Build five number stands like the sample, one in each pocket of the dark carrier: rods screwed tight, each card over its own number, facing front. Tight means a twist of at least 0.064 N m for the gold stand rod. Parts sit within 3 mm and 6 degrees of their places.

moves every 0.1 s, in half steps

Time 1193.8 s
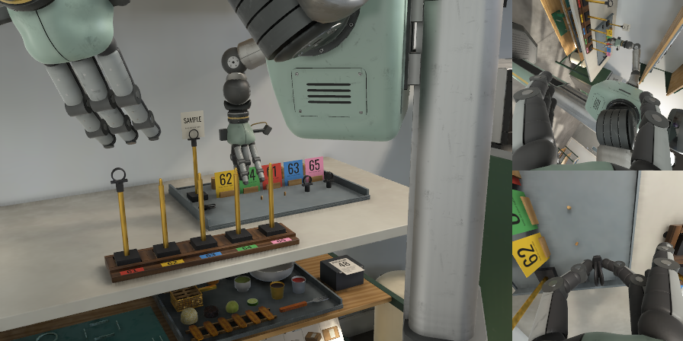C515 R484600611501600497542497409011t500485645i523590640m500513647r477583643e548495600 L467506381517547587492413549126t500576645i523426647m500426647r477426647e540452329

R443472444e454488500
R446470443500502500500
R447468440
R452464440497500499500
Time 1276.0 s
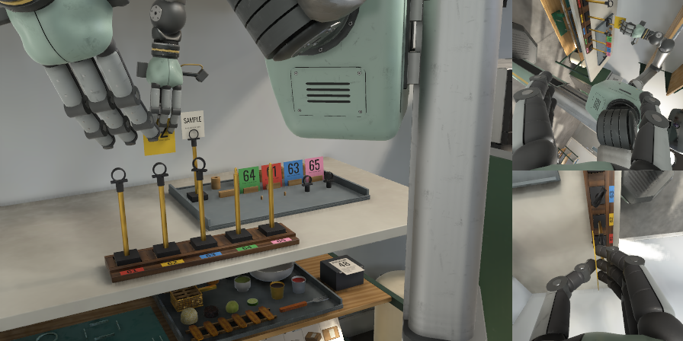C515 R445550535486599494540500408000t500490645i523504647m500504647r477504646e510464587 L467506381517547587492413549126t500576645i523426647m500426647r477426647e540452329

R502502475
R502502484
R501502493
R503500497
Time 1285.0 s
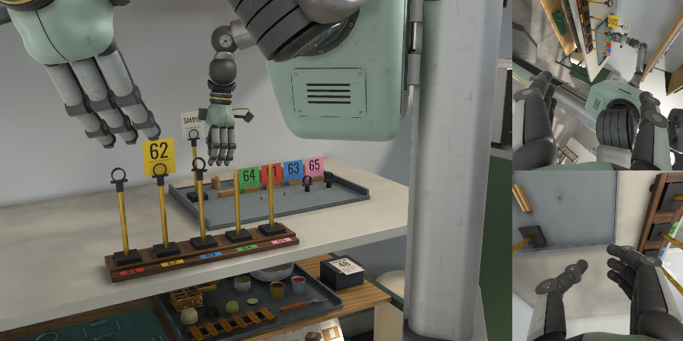C515 R471586599488599489543495410029t500476645i523522647m500522647r477522647e547487600 L467506381517547587492413549126t500576645i523426647m500426647r477426647e540452329

R549524572503500501500e540526502
R552518573
R554514572
R551510571
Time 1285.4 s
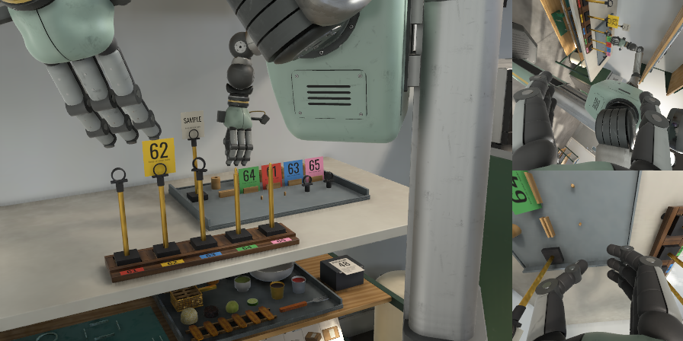C515 R482590615487599490543496410029t500476645i523522647m500522647r477522647e555491600 L467506381517547587492413549126t500576645i523426647m500426647r477426647e540453329

R553512571503500501500
R554512572
R554510572
R554510568
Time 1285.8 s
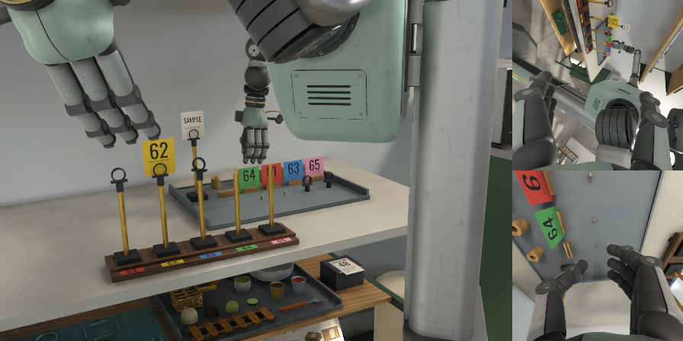C515 R493593631487599491543497410029t500476645i523522647m500522647r477522647e559493599 L467506381517547587492413549126t500576645i523426647m500426647r477426647e540453329

R554512568
R556512572503500501500
R551512571
R545514572
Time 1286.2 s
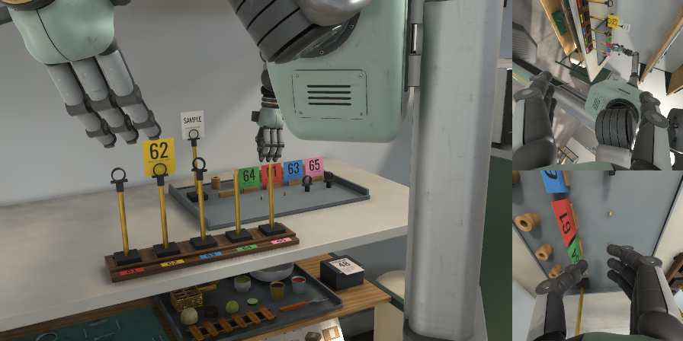C515 R505596647486599491544498410029t500476645i523522647m500522647r477522647e558494599 L467506381517547587492413549126t500576645i523426647m500426647r477426647e540453329

R536514572
R524522564
R514530551
R507536532
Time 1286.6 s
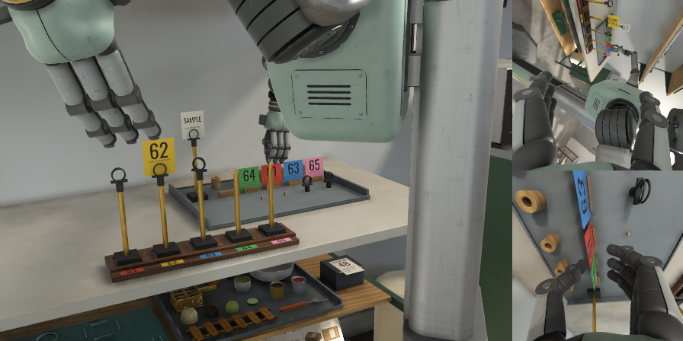C515 R509602660486599491544498410029t500476645i523522647m500522647r477522647e545498600 L467506381517547587492413549126t500576645i523426647m500426647r477426647e540453329

R505540515
R504536505
R502528499
R500518500
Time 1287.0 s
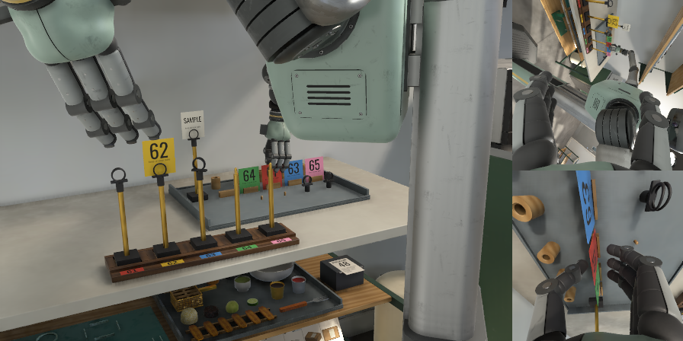C515 R509609661486599491544498410029t500476645i523522647m500522647r477522647e539504599 L467506381517547587492413549126t500576645i523426647m500426647r477426647e540453329

R500510500
R502504499
R501502497
hold
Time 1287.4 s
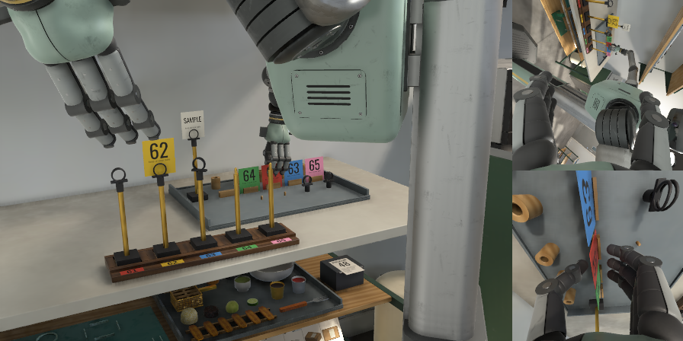C515 R509611661486599491544498410029t500476645i523522647m500522647r477522647e538505599 L467506381517547587492413549126t500576645i523426647m500426647r477426647e540453329

hold
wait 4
R501498497
R500496496
hold
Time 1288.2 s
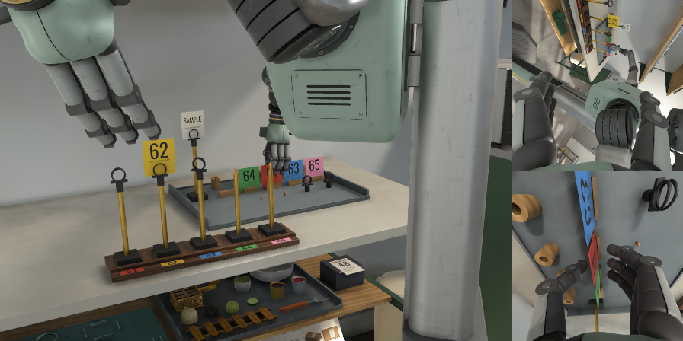C515 R509611661486599492543498410029t500476645i523522647m500522647r477522647e539505599 L467506381517547587492413549126t500576645i523426647m500426647r477426647e540453329

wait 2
Rt500504500i500497500m500495500r500495500
Rt500506500i500495500m500494500r500494500
R502498499i500495500m500494500r500494500
Rt500506500i500495500m500494500r500494500
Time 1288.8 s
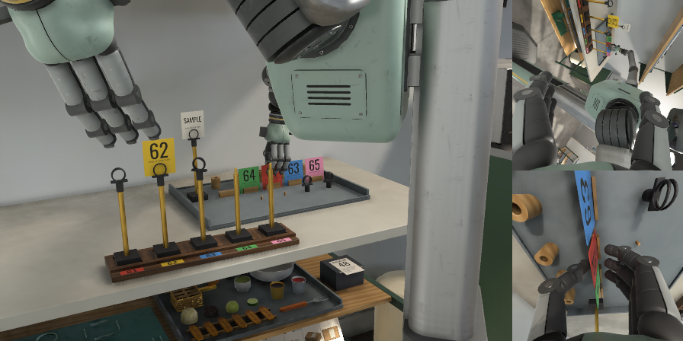C515 R509611661486599492543498410020t500480645i523519647m500517647r477517647e539505599 L467506381517547587492413549126t500576645i523426647m500426647r477426647e540453329

Rt500506500i500495500m500494500r500494500
Rt500506500i500495500m500494500r500494500
Rt500506500i500495500m500494499r500494499
Rt500506500i500495500m500493499r500494499
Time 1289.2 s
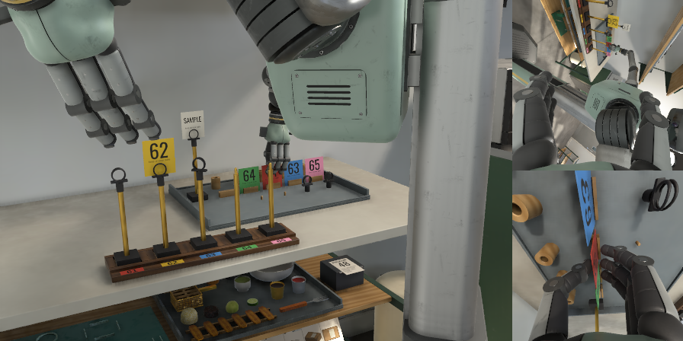C515 R509611661486599492543498410007t500486645i523513647m500511647r477510647e539505599 L467506381517547587492413549126t500576645i523426647m500426647r477426647e540453329

Rt500506500i500495500m500494500r500494500
Rt500506500i500495500m500495500
Rt500503500i500495500r500497500
Rt500503499i500499500m500498499r500498499
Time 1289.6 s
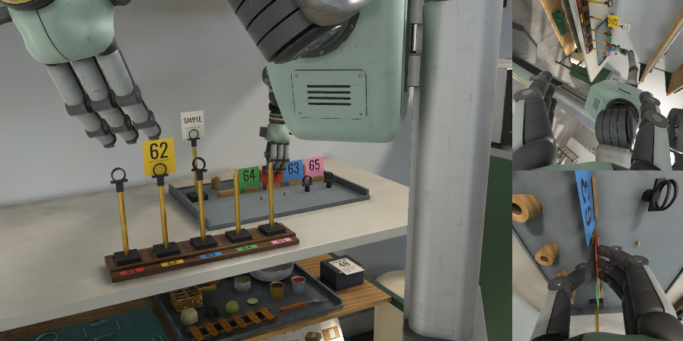C515 R509611661486599492544498410000t500490646i523507647m500506647r477506647e539505599 L467506381517547587492413549126t500576645i523426647m500426647r477426647e540453329

Rt500506497i500498499m500496498r500496498
Rt500510495i500497498m500494497r500495497
Rt500512494i500496497m500493497r500494497
R502494499i500495498m500493497r500493497
R501490497
R501480497
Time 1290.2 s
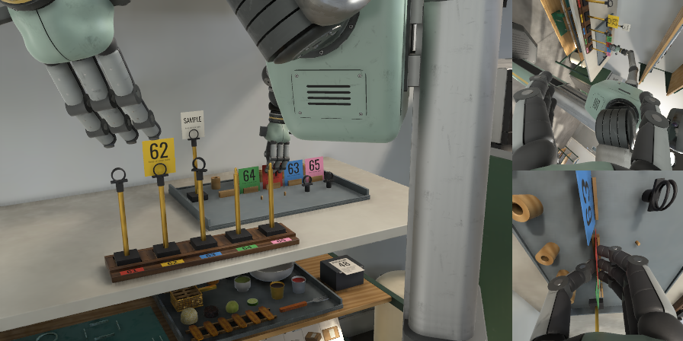C515 R509610661486599492544498410000t500492645i523507646m500506647r477505647e539504599 L467506381517547587492413549126t500576645i523426647m500426647r477426647e540453329

R501472497i500496498
R502466495
R498460490
R493458479
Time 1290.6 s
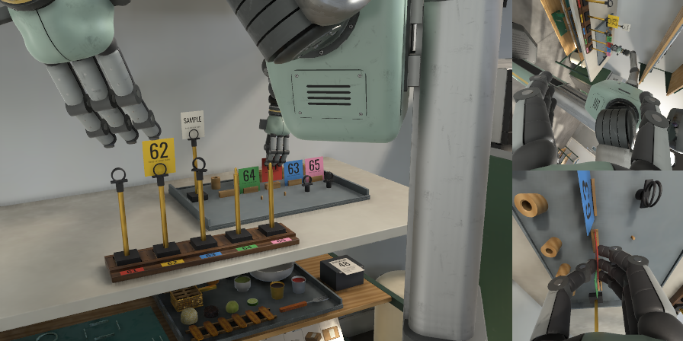C515 R509603660486599492543499410000t500492645i523507646m500506647r477505646e542500600 L467506381517547587492413549126t500576645i523426647m500426647r477426647e540453329

R487460466
R482464449497502499500
R474472435
R463476431497500499500
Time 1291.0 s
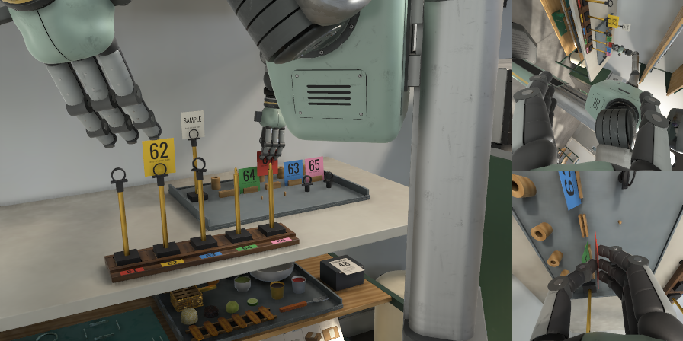C515 R505596650486599491543498410000t500492645i523507646m500506647r477505646e553495600 L467506381517547587492413549126t500576645i523426647m500426647r477426647e540453329

R457478432
R450480432
R448482436
R444482437497500499500
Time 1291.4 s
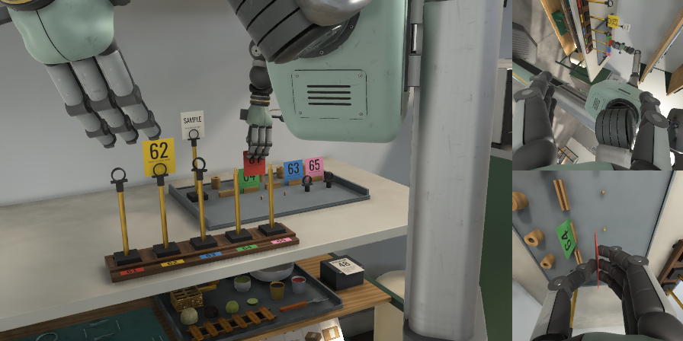C515 R494592636487599491543497410000t500492645i523507646m500506647r477505646e556494600 L467506381517547587492413549126t500576645i523426647m500426647r477426647e540453329

R446482436
R444482437
R444482437
R442482438
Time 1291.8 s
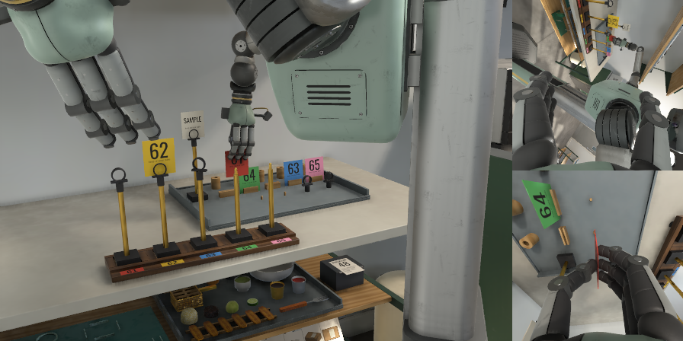C515 R481589623487599490543496410000t500492645i523507646m500506647r477505646e552493600 L467506381517547587492413549126t500576645i523426647m500426647r477426647e540453329

R447482438
R448482436498500501500
R448482436
R445482435e459488501
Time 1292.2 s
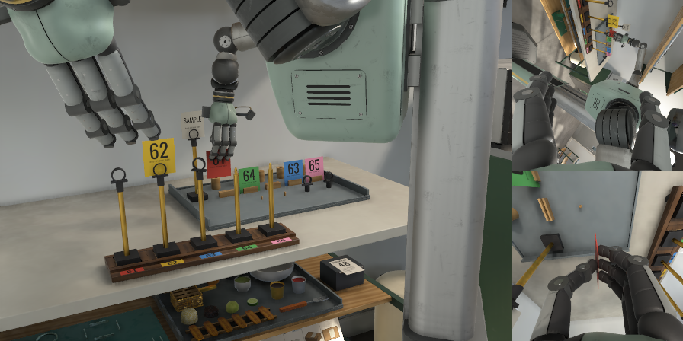C515 R469585609487599489543496410000t500492645i523507646m500506647r477505646e546492600 L467506381517547587492413549126t500576645i523426647m500426647r477426647e540453329

R444484437
R442484438498502501500
R447482438
R448476437
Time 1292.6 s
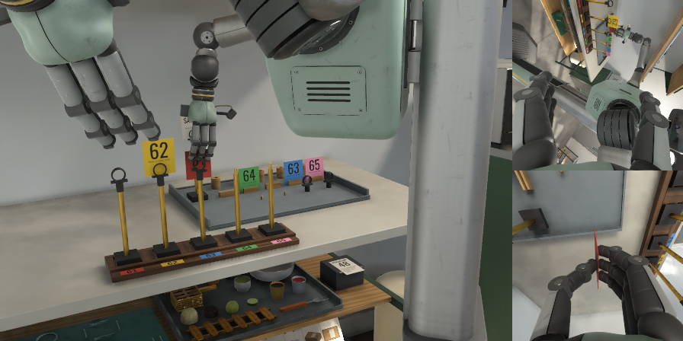C515 R456582596487599489542495409000t500492645i523507646m500506647r477505646e536490599 L467506381517547587492413549126t500576645i523426647m500426647r477426647e540452329

R453472438
R456466434m500492496r500495498e453482488
R462462434499500498500 Le500504500
R464460433e452482486
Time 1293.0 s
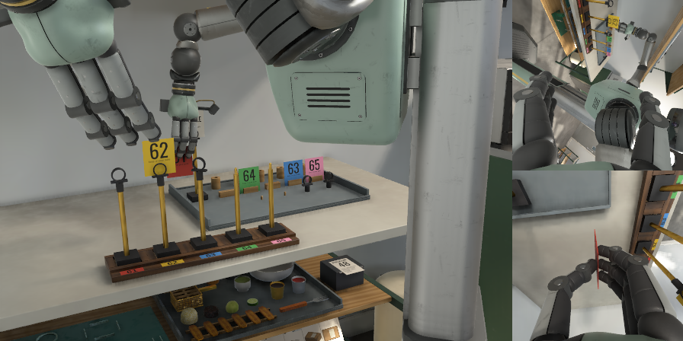C515 R446575582488599489542495409000t500492645i523507646m500506647r477505646e526486597 L467506381517547587492413549126t500576645i523426647m500426647r477426647e540453330

R461460432
R463464431e453476482
R464458433498500501500
R466462432e453468477
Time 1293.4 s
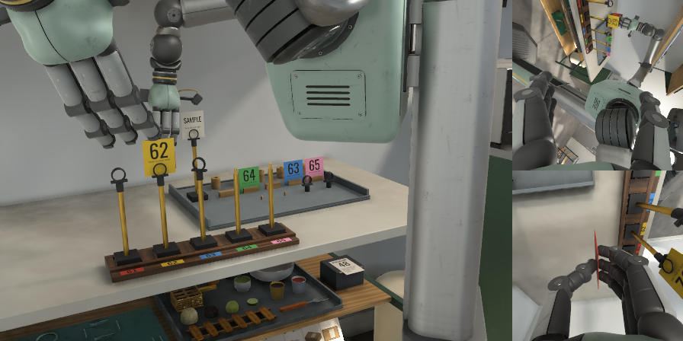C515 R438567567488599488542494409000t500492645i523507646m500506647r477505647e516481594 L467506381517547587492413549126t500576645i523426647m500426647r477426647e540453330

R466464432e448460471
R466464432
R466462432498500501500
R464458433e452470465
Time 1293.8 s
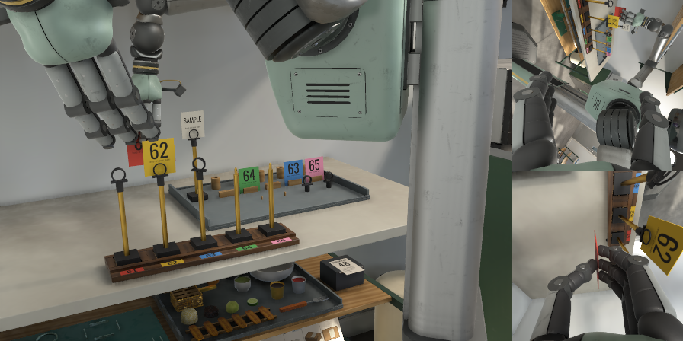C515 R430559552488599488542494409000t500492645i523507646m500506647r477505647e505475588 L467506381517547587492413549126t500576645i523426647m500426647r477426647e540452330

R465458437e453456457
R473464438
R481472436
R490482437497500499500
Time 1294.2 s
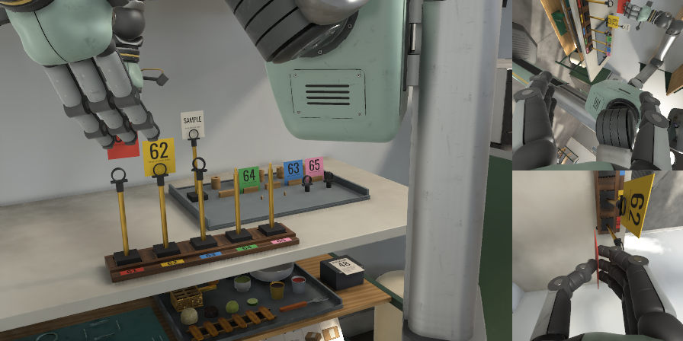C515 R423552538488598487542494409000t500492645i523507646m500506647r477505647e497468580 L467506381517547587492413549126t500576645i523426647m500426647r477426647e540453330

R499492444
R504498450e478492479
R507502456
R508504464
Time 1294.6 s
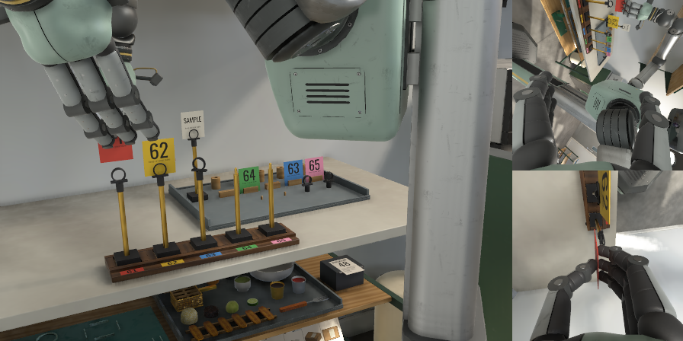C515 R422551527489598487541492409000t500492645i523507646m500506647r477505647e492466576 L467506381517547587492413549126t500576645i523426647m500426647r477426647e540452330

R510504474
R507500486
R506500493
R503500497
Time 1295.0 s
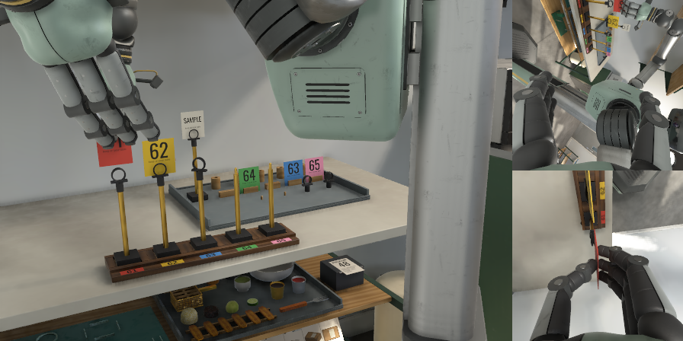C515 R423552523489598487541492409000t500492645i523507646m500506647r477505647e490467575 L467506381517547587492413549126t500576645i523426647m500426647r477426647e540452330

hold
hold
hold
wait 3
R506500504
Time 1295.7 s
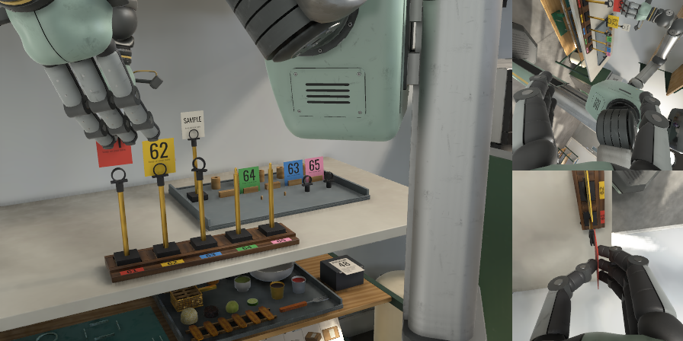C515 R423552522489598486542492409000t500492645i523507646m500506647r477505647e490467574 L467506381517547587492413549126t500576645i523426647m500426647r477426647e540452330

R507500506
hold
hold
hold
R503498501503498501500
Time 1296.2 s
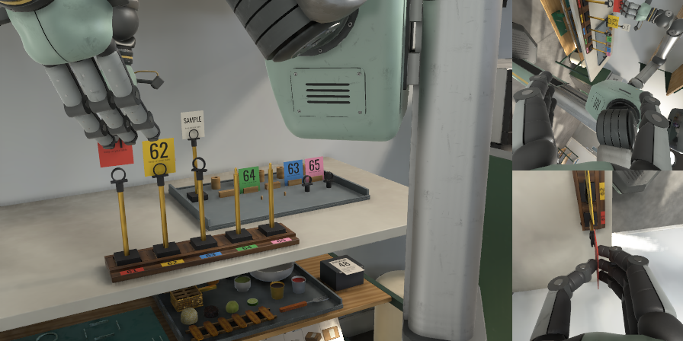C515 R424552523489598486542492409000t500492645i523507646m500506647r477505647e491467575 L467506381517547587492413549126t500576645i523426647m500426647r477426647e540452330

R502500504
R502500505501496502500
R502500505501494502500
R504500505
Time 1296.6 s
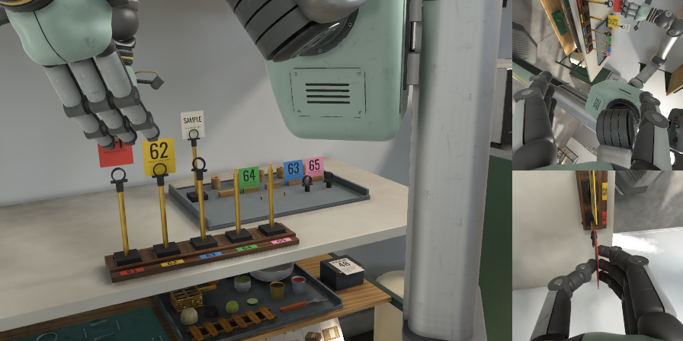C515 R424552523488598487544494411000t500492645i523507646m500506647r477505647e491467575 L467506381517547587492413549126t500576645i523426647m500426647r477426647e540452330

R503500503500498500500
R503500503500498500500
hold
hold
hold
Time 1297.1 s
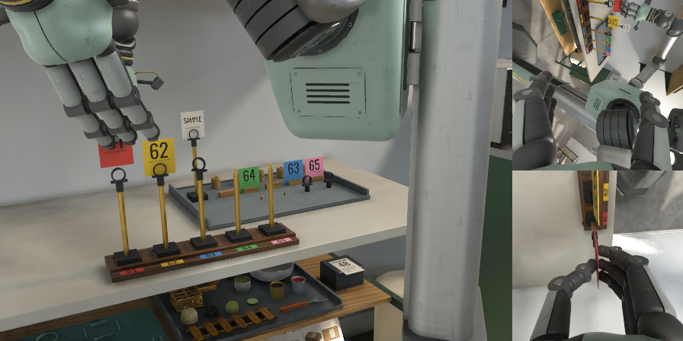C515 R424553524488599487546494411000t500492645i523507646m500506647r477505647e491467575 L467506381517547587492413549126t500576645i523426647m500426647r477426647e540452330

hold
R504500500i500496499m500492497r500494498
R504502500
R503506501
R503508501
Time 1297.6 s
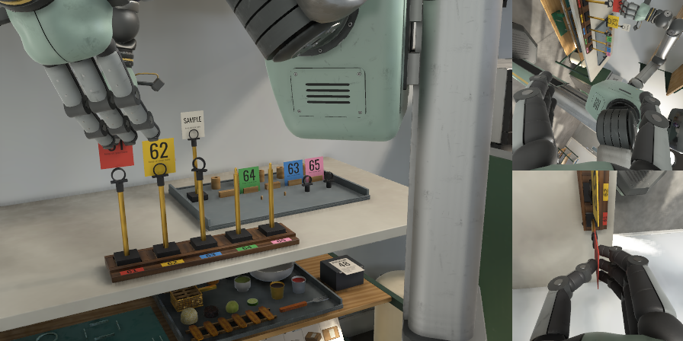C515 R424554524488599487546494411000t500492645i523508647m500506647r477504647e491467575 L467506381517547587492413549126t500576645i523426647m500426647r477426647e540452330

R503508501
R505508502
R505510502
R503512501
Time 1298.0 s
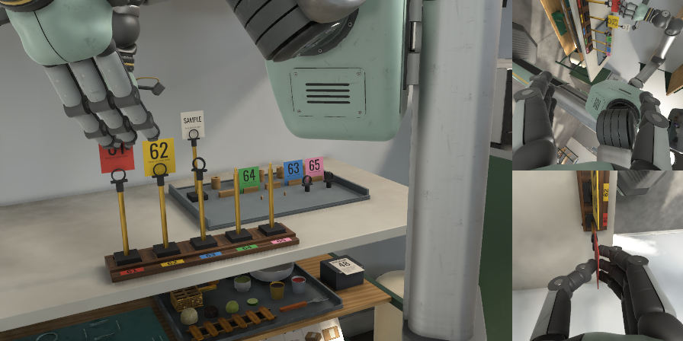C515 R424556524488599487546494411000t500492645i523508647m500506647r477504647e490469575 L467506381517547587492413549126t500576645i523426647m500426647r477426647e540452330

R501512502
R501512502
R503512501
R503510503
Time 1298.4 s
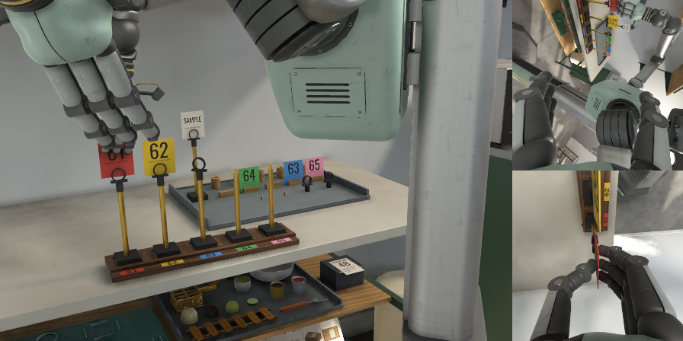C515 R424559524488599488546494411000t500492645i523508647m500506647r477504647e490470575 L467506381517547587492413549126t500576645i523426647m500426647r477426647e540452330

R503508503
R503508503
hold
R503504501
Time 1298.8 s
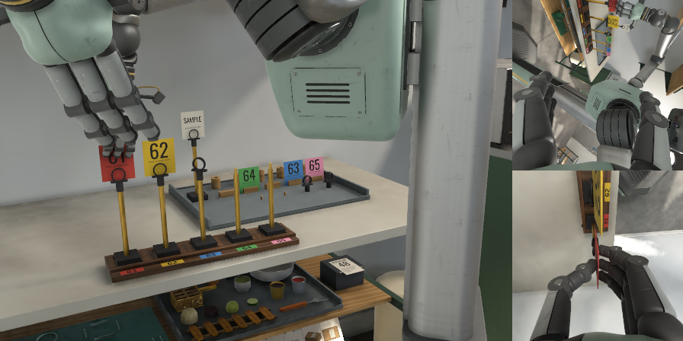C515 R424561524488599487546494411000t500492645i523508647m500506647r477504647e490471575 L467506381517547587492413549126t500576645i523426647m500426647r477426647e540452330

hold
hold
hold
R503500503500498500500
R503500503500496500500
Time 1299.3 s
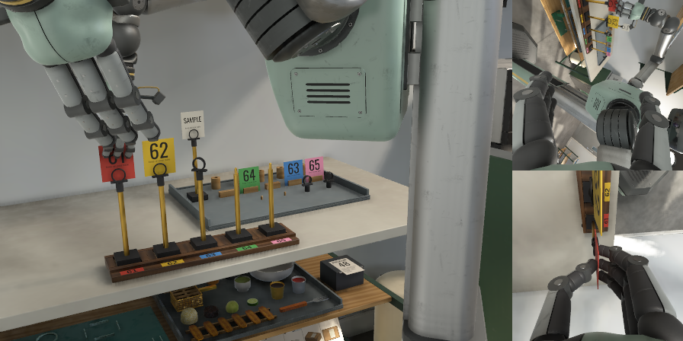C515 R424561524488599487546494411000t500492645i523508647m500506647r477504647e490471575 L467506381517547587492413549126t500576645i523426647m500426647r477426647e540452330

R503498503500496500500
hold
hold
hold
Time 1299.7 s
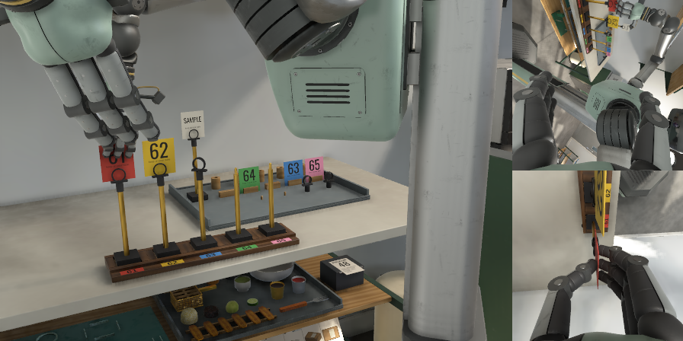C515 R424561524489599487548494412000t500492645i523508647m500506647r477504647e490471575 L467506381517547587492413549126t500576645i523426647m500426647r477426647e540452330

hold
Rt500505498i500498499m500496498r500497499
Rt500501500i500499500m500499500r500499500
Rt500499500i500501500m500501500r500501500
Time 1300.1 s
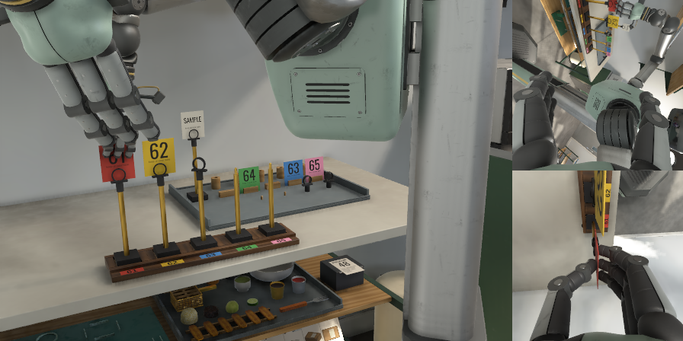C515 R424561524489599487548494412000t500491645i523508647m500506647r477505647e490471575 L467506381517547587492413549126t500576645i523426647m500426647r477426647e540452330

Ri500501500
Rt500499500i500501500m500501500r500501500
Ri500502500m500501500r500502500
Rt500495500i500505500m500505500r500505500
Rt500491499i500508499m500509499r500510499
Rt500489500i500510500m500511500r500512500
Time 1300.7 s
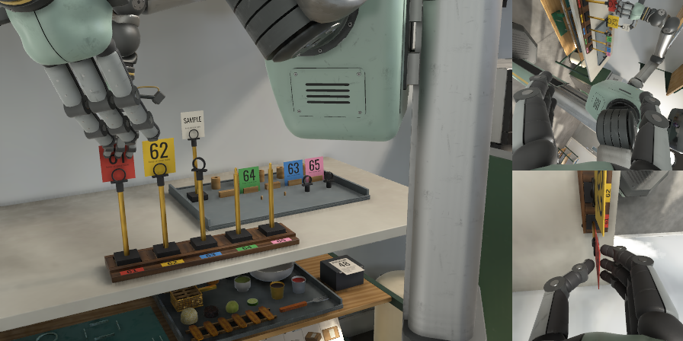C515 R424561524489599487548494412010t500485645i523515646m500513647r477512646e490471575 L467506381517547587492413549126t500576645i523426647m500426647r477426647e540452330

Rt500489500i500511500m500511500r500513500
Ri500507500m500508500
Ri500503500r500505500
hold
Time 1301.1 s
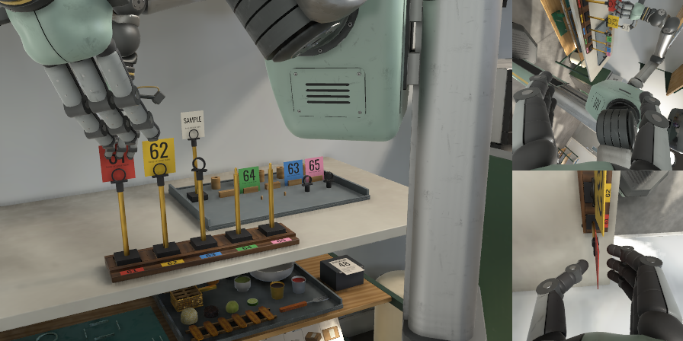C515 R424561524489599487548494412029t500476645i523523647m500522647r477522647e490471575 L467506381517547587492413549126t500576645i523426647m500426647r477426647e540452330

hold
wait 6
R503494501
R504490500
R504480500
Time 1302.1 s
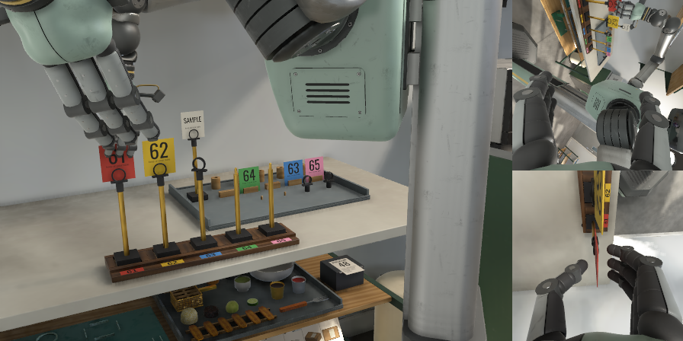C515 R424559524489599487548494412029t500476645i523523647m500523647r477523647e490471575 L467506381517547587492413549126t500576645i523426647m500426647r477426647e540452330

R505472502
R505464502
R503460507
R501462517e511476500
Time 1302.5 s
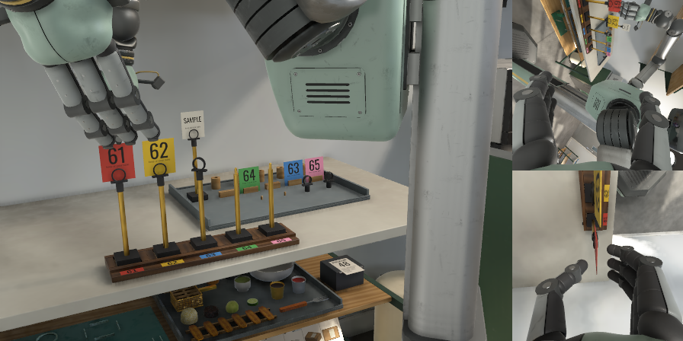C515 R424552525489599487548494412029t500476645i523523647m500523647r477523647e491468575 L467506381517547587492413549126t500576645i523426647m500426647r477426647e540452330

R499472533
R496490554502500499500
R495508572
R500518579503500497500
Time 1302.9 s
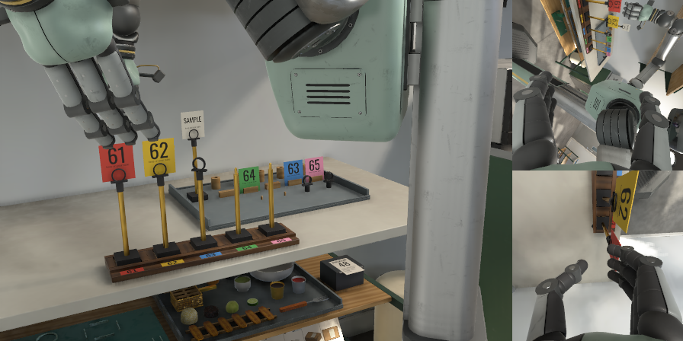C515 R423551537489599488548495412029t500476645i523523647m500523647r477523647e495466578 L467506381517547587492413549126t500576645i523426647m500426647r477426647e540452330

R510526577
R524536568504502498500
R535544563504502498500
R543546562e534518529
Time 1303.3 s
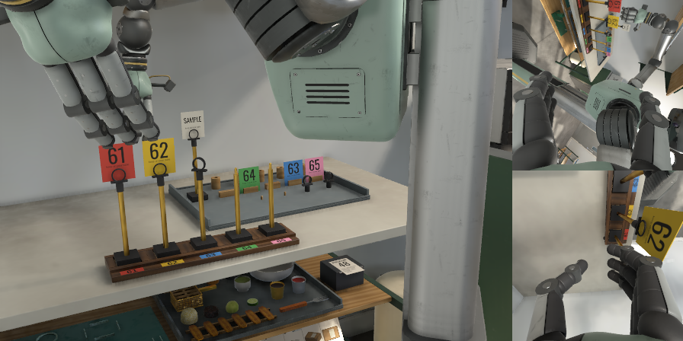C515 R428559551491599490547495412029t500476645i523523647m500523647r477523647e500470583 L467506381517547587492413549126t500576645i523426647m500426647r477426647e540452330

R547548562502502499500
R546546560504502498500
R544548559503502497500
R542550560503502497500
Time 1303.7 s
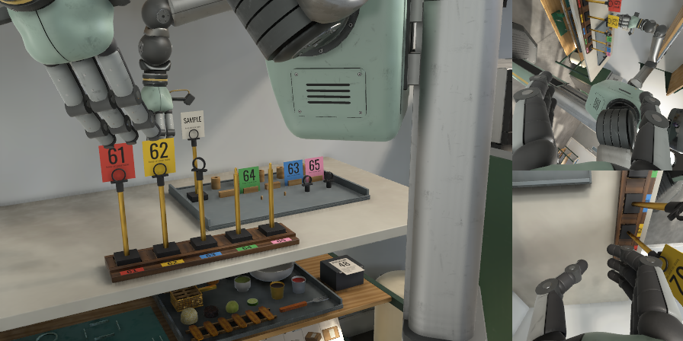C515 R437570564493599492546496411029t500476645i523523647m500523647r477523647e508475589 L467506381517547587492413549126t500576645i523426647m500426647r477426647e540452330

R544550559
R544550559504500498500
R544548561504500498500
R546544560504502498500e532514514
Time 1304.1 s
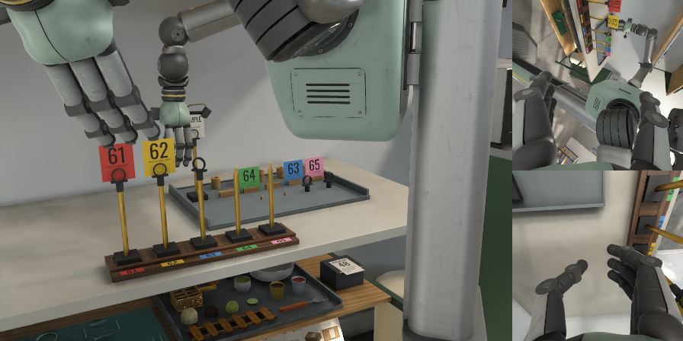C515 R446581578495600494545497411029t500476645i523523647m500523647r477523647e516480594 L467506381517547587492413549126t500576645i523426647m500426647r477426647e540452330

R550538559504502498500
R553528560504502498500
R558524562503502497500
R558520562
